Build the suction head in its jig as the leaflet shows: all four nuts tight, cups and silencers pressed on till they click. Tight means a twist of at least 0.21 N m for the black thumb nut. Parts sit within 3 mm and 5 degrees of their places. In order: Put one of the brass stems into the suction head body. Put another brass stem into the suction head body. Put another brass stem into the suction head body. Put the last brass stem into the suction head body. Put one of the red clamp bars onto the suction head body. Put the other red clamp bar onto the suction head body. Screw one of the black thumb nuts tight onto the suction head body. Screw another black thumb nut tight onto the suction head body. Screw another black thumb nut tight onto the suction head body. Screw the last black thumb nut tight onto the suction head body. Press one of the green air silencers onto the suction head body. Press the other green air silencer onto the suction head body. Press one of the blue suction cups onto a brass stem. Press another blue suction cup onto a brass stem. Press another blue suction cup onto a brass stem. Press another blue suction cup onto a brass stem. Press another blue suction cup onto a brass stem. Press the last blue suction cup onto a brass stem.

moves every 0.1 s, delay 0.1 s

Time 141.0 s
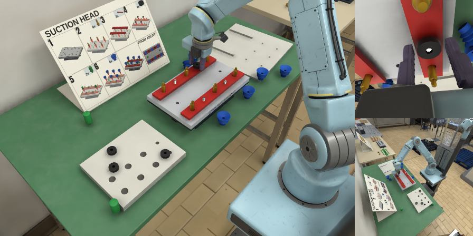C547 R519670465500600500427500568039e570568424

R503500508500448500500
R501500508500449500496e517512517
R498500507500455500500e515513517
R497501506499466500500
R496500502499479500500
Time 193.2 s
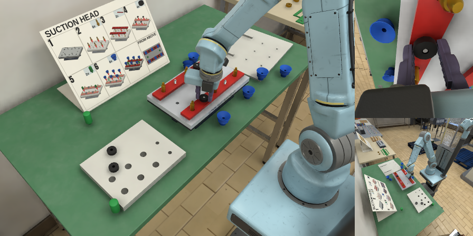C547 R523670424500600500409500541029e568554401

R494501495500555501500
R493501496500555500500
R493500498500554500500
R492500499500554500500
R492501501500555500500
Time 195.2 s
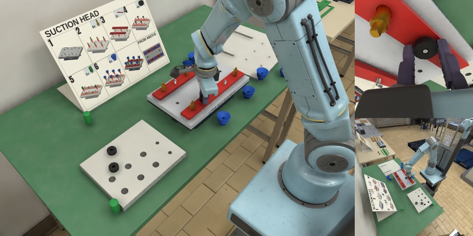C547 R519670429499600500511500401029e543558380

R508501498499554499500
R507501497499554500500
R506502495499555500500
R505502494498555500500
R504502494498549500500
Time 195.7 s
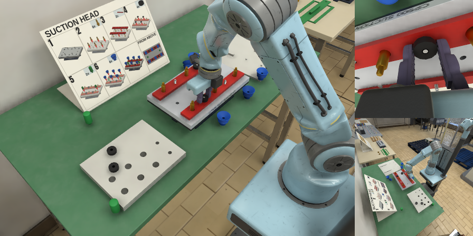C547 R523670428499600501421500439029e534562370

R502502495499540500500
R501502496499526500500
hold
R501502499499502500500
hold
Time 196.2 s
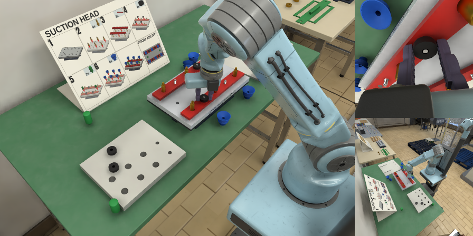C547 R524670426499600500401499486029e527566364

hold
R501502499500499500514
R501502500500499500509
hold
R500500500
R501499501500493500500
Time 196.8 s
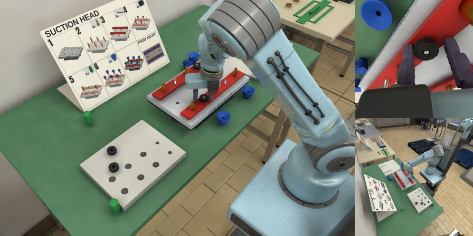C547 R524670426499600500401499486038e527567364

R503499503500481500500
R502500506500467500500
R499500507500454500500
R495499508501447500500
R493499507501446501500
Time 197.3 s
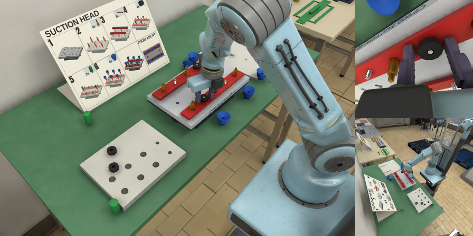C547 R525670428500600500413499452038e532563370

R492500505500445500500
R491500503500445500500
R491499501500446500500
R491499499500445500500
R491500497500445501500
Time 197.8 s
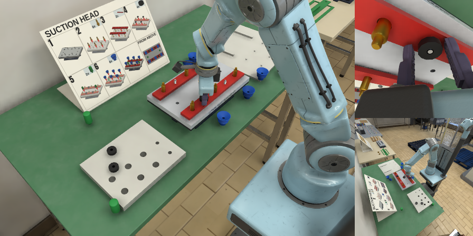C547 R520670431500600500497500400038e540559379

R492500495500445501500
R493500494501445500500
R494500493501446500500
R496500492500445500500
R498499491500446500500
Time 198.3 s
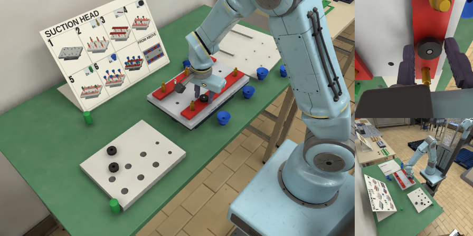C547 R516670428500600500590500457038e546557384

R499500490500445500500
R502500491500446500500
R504500492501446500500
R505500492501445500500
R506500493500445500500
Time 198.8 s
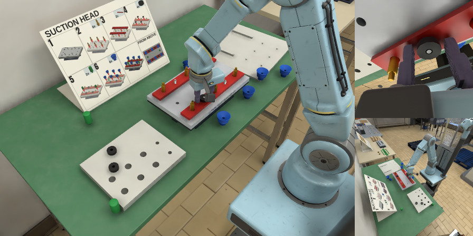C547 R516670423500600500583500556038e553554388

R508500496500446500500
R509500497500445500500
R509500498500446500500
R509500501500445500500
R509500503500445500500
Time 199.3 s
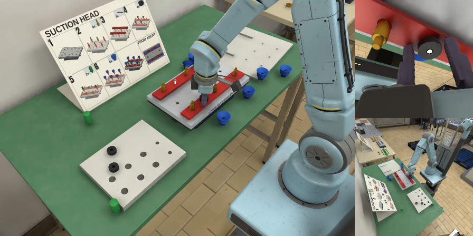C547 R519670421500600500504500600038e560553393

R508500504500445500500
R508500506500444500500
R506500508500445500500
R504501509500446500500
R502500509500446500500
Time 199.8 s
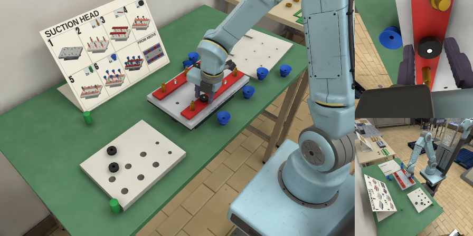C547 R524670423500600500415500553038e568553400

R500500509500445500500
R498500508500450500497
R496500505500461500507
R495500502500475500515
R497500500500489500500
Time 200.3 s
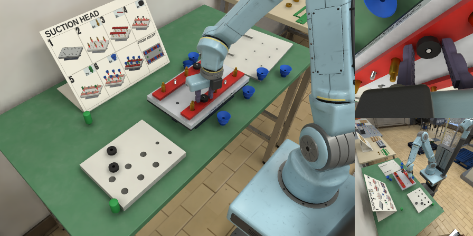C547 R524670427499600500411499454035e573556408

R499500500500498500494
hold
hold
hold
hold
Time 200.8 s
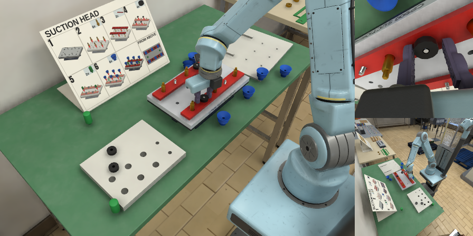C547 R523670428499600500416499446035e573557409

R500500500500500500465
hold
hold
hold
hold
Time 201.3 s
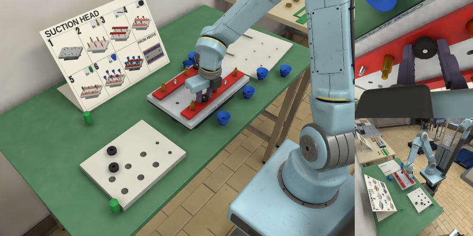C547 R523670427499600500416499446028e573557409

hold
R502500500500507500500
R502501498500519500500
R502501497500533500500
R502501495499545500500
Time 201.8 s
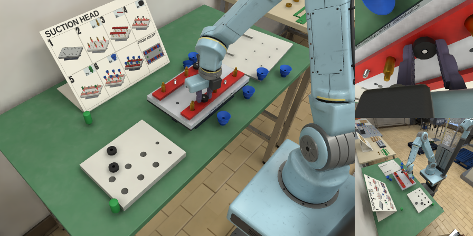C547 R523670427499600500410499457027e572556408

R501501494499552500500
R500501493500554500500
R498501494500555500500
R497501494500554500500
R496501495500555500500
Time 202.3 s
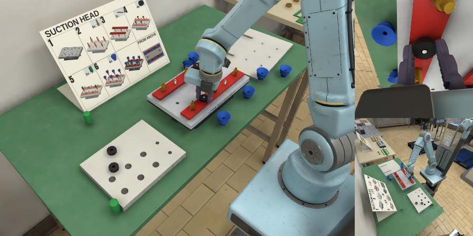C547 R523670424500600500408499539027e567554400

R495501496500555500500
R494501497500554500500
R493501498500554501500
R493501500500554501500
R493501501499554500500
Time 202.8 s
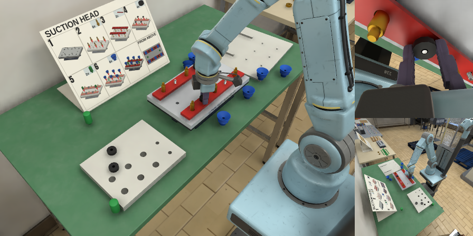C547 R520670422500600500496500600027e560553393

R493501503499554500500
R494501504499554500500
R495501505499554500500
R496501506499554500500
R497501507499555500500
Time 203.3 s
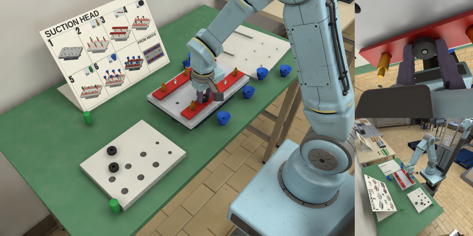C547 R517670423500600500577500564027e554554389

R499501507500554500500
R500501508500554500500
R502501507500554500500
R503501507500555500500
R504501506500554500500
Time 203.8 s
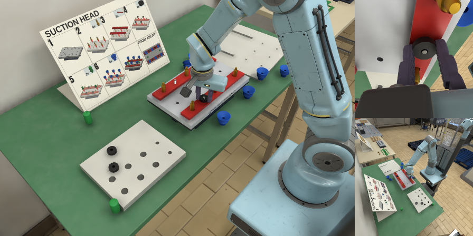C547 R517670427500600500590500457027e547556384

R505501505499554500500
R506501504499554500500
R507501503499554500500
R508501501499554500500
R507501500499550499500
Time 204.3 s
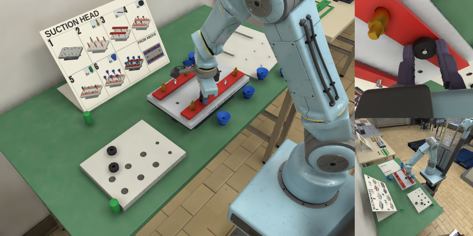C547 R520670429499600500511500401027e541558379

R506501500499540499500
R504501500499526499500
hold
R502501501500503500500
hold
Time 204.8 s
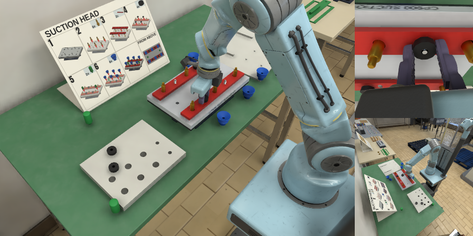C547 R522670429500600500452499412027e537560374

hold
R503501500500513500500
R504501499500523499500
R503501499499517499500
hold
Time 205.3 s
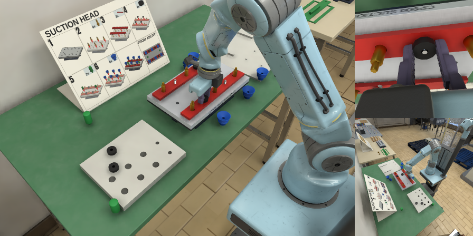C547 R522670428499600500438500422027e535561372

R502501501500502500500
hold
hold
R503501499500513500500
R503501498499523500500
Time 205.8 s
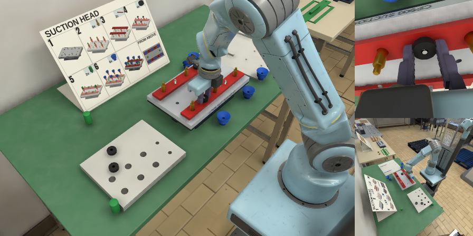C547 R522670428499600500432499427027e535561372

R503501499499517499500
hold
R502501500500503500500
hold
hold
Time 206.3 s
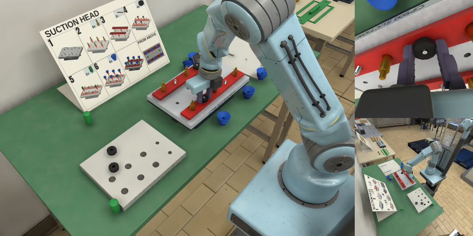C547 R523670428499600500419499441027e533562370

R502501499499513500500
R503501498499524499500
R503501498499518499500
R502501500500508500500
hold
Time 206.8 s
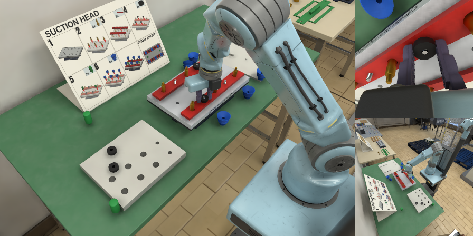C547 R523670427499600500409499459027e531564368

hold
R502502499499514500500
R502502498499524500500
R502501498500518499500
R502501499500508499500
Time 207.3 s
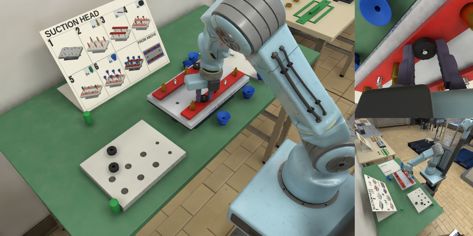C547 R523670426499600500403499478027e529565366

hold
hold
R501502500499502500515
R501502500499502500511
hold
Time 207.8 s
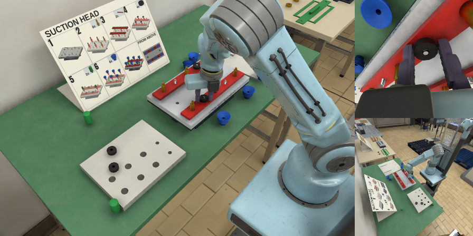C547 R524670426499600500402499481030e528566365

hold
hold
hold
R501497500
R502492500500500500505
R502484500500500500503
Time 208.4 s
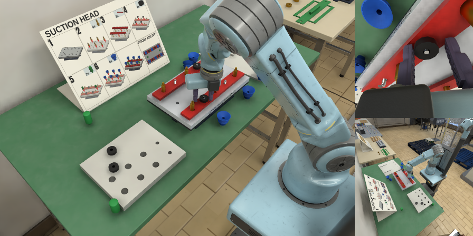C547 R524670426500600499402499482038e528566365

R501476500
R496475497500490500500
R487481492501471500500
R475488486501458500500
R465495479500455500500
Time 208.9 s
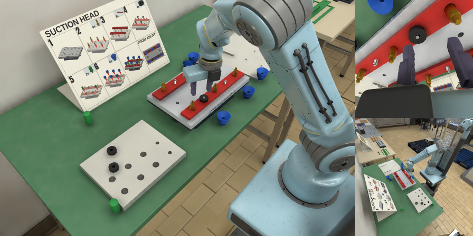C547 R520659424499600500411499455041e536559361

R458498476500455500500
R458499476501454500500
R459500476500453500500
R459500476500453500500
R460500477500453501500
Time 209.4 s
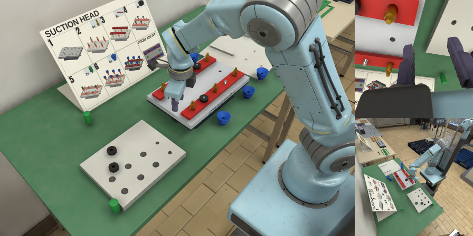C547 R498658411500600500479500402041e539558359

R460500476500452501500
R459500476500452500504
R459500477500453500500
R459500477500453501500
R459500476500452501497
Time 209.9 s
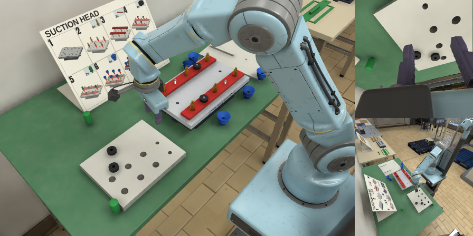C547 R476658398500600500564500424045e534561360

R460500476500453500500
R459500477501453500500
R461502478500453501500
R465506479500452501500
R473515485500453500500
